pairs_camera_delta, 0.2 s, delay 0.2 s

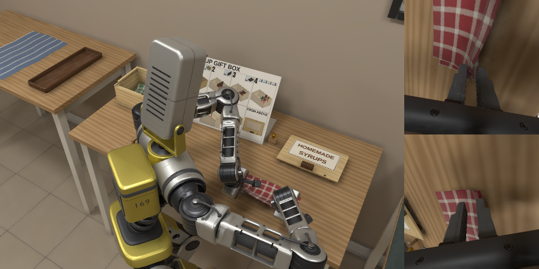R 310 271 1365, 27 36 89, -47 86 -20, 15. L 145 203 1442, 27 36 89, -47 86 -21, 15. Base. Camera 1150, 0 -74 -67

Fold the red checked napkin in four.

R: position x=-11 y=+0 z=-20 rotation rx=-1.2 ry=-0.4 rz=+0.4 | L: position x=-9 y=-1 z=-21 rotation rx=-0.7 ry=-0.4 rz=+0.5 | base forward=+0 left=+0 turn_left=+0.0
